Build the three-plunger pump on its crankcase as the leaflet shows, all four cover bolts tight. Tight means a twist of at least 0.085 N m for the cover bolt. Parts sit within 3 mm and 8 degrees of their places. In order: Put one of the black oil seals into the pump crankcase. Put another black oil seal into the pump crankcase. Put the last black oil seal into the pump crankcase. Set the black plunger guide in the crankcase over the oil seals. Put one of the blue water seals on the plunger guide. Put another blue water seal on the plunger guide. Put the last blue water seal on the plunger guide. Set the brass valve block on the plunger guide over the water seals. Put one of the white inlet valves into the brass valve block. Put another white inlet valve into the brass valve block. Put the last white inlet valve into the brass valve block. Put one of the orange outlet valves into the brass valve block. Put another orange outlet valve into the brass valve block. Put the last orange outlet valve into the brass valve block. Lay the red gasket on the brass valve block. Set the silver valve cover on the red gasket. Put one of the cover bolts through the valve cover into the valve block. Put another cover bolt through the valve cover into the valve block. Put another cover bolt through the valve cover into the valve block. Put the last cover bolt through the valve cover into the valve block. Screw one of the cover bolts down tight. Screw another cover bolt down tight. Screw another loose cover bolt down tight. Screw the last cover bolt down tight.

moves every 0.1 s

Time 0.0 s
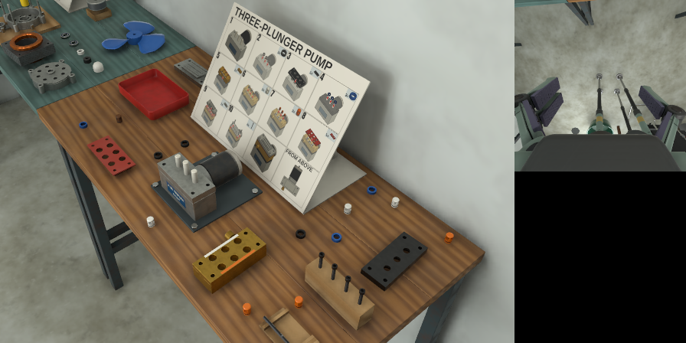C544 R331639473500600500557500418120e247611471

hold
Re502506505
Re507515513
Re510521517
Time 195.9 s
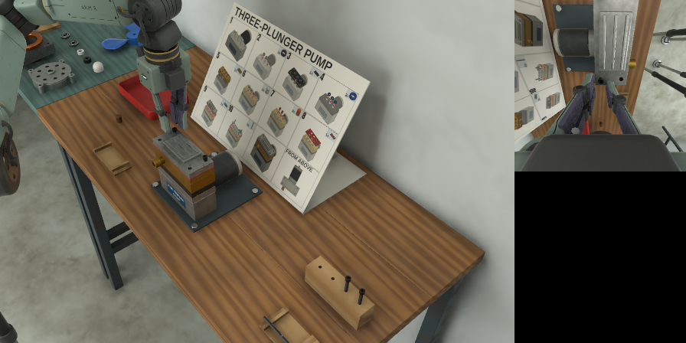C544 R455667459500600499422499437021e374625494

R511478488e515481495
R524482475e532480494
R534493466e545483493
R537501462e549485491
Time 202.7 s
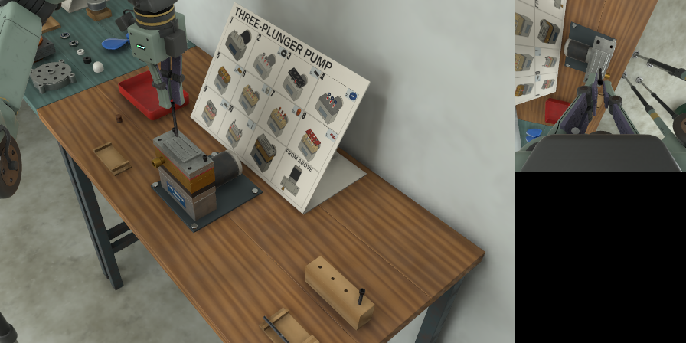C544 R456642446501600500446500416009e388615491

R473500522500497501500e464503502
R481505516e473504501
R487508511e479501499
R493510506e484496497
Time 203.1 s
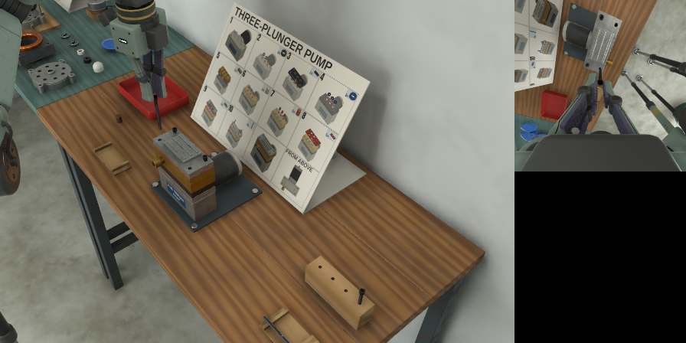C544 R449644452500600500448500415009e375617491

R497509503e489494496
R500505501
hold
hold
hold
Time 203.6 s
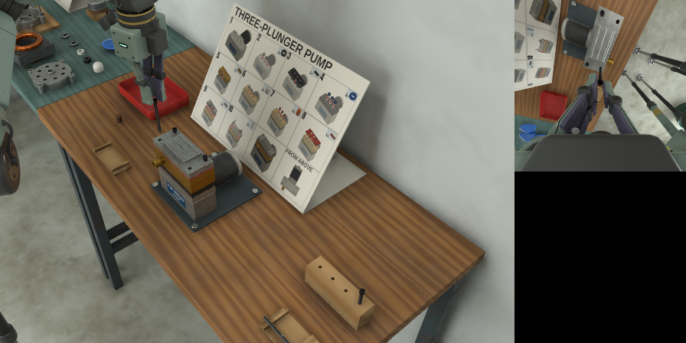C544 R449646452500600500448500415009e372615490

R499504501
R498508502
R498508502
R499507501
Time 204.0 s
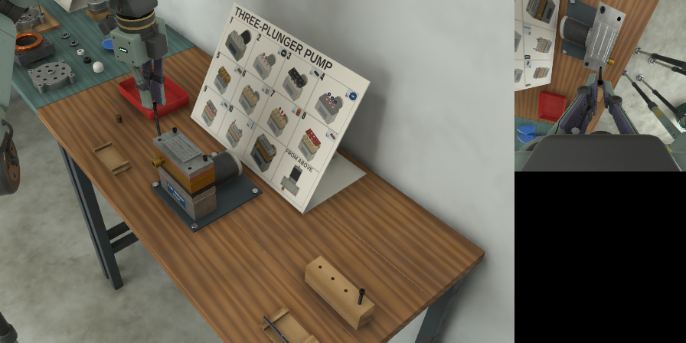C544 R448649453500600500448500415009e371617491

R499506500
R499505500
R500504500
R500504500
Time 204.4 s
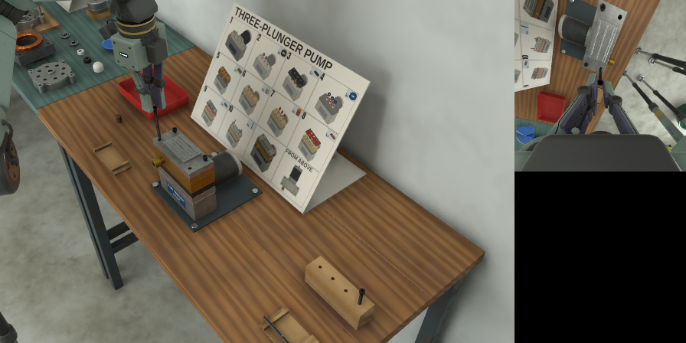C544 R448651453500600500448500415009e371619491

R500506499
R500506500
R500504500
hold
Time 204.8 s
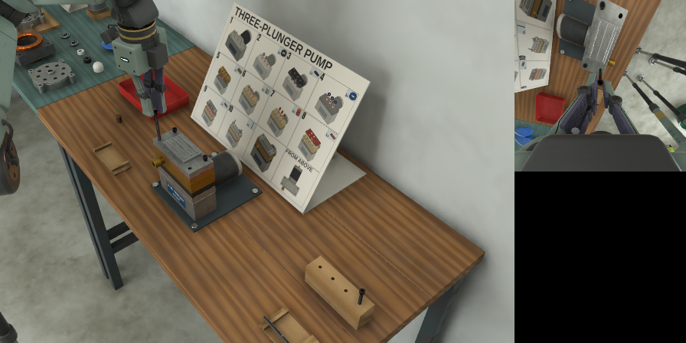C544 R448653453500600500448500415009e371620492

hold
hold
R500504500
R500510500e498502500
R500517500e497505501
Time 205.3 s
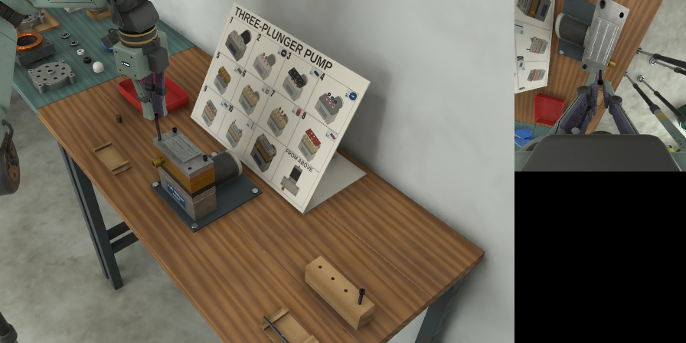C544 R448656453500600500448500414009e370620492

R500521500e497508503
R500521500
R499519500
R500514500
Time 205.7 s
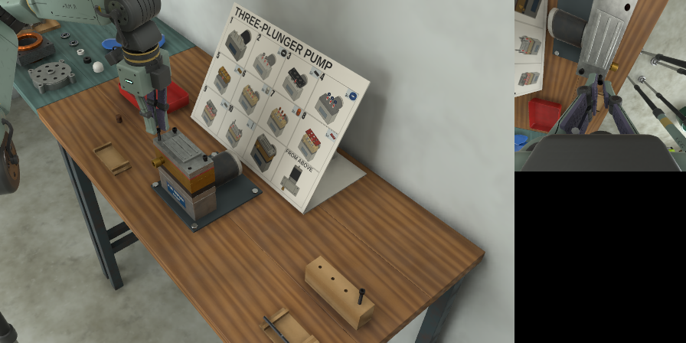C544 R448665453500600500448500415009e369624493

R500510500
R500507500
R500506500
hold
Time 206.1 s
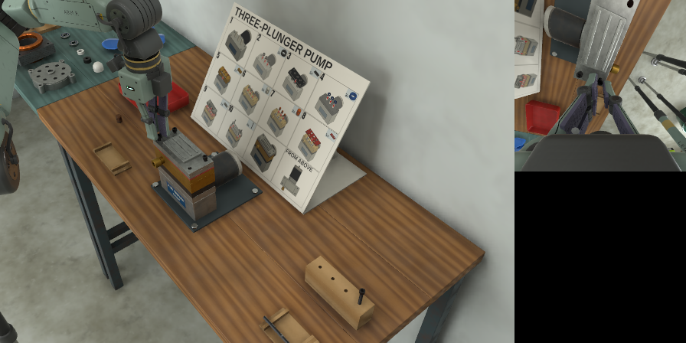C544 R448668453500600500448500415009e369626494

hold
hold
R500499501500500500509
hold
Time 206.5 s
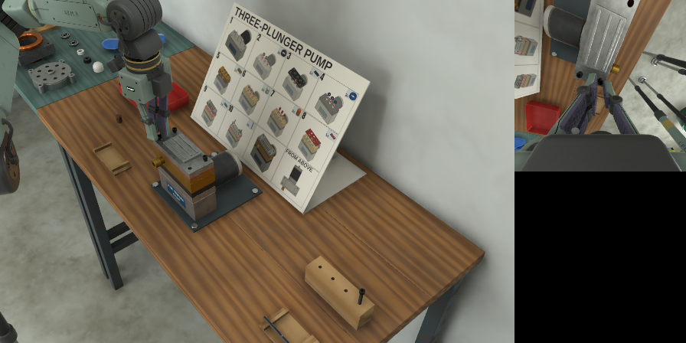C544 R448668453500600500448500415012e369626494

R500500500
hold
R501494498500500500506
R504482497
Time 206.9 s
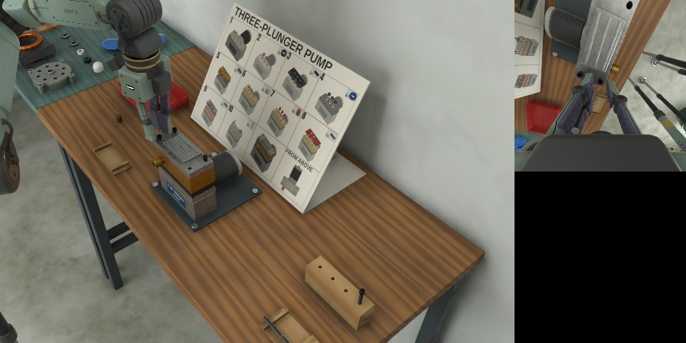C544 R448666452500600500448500415024e370626494

R513477489500501500500e518481496
R526482477500503500500e536478495
R537491467500505500500e550480494
R540501465500505500500e554485492
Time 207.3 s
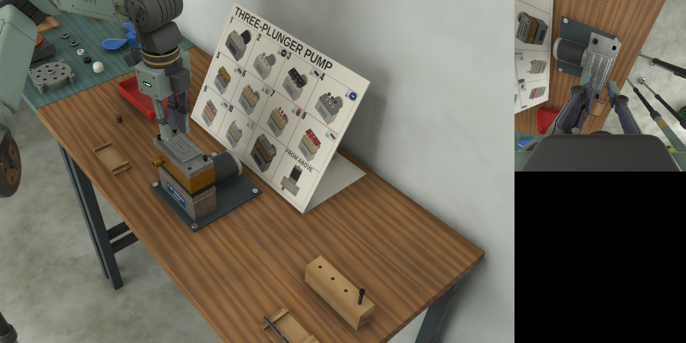C544 R460660442500600500444500417024e384618492

R541505464500504500500e554488490
R541507464500504499500e554491487
R541508464500505499500e553497485
R541508464500505499500e558511485
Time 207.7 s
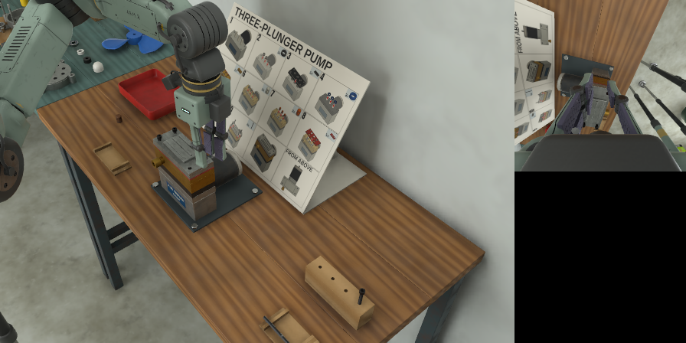C544 R478663426499600500438500421024e408614486

R541508464500504499500e556514483
R541509464499504499500e551508477
R541508464500505499500e545502473
R540508466500505499500e542503471
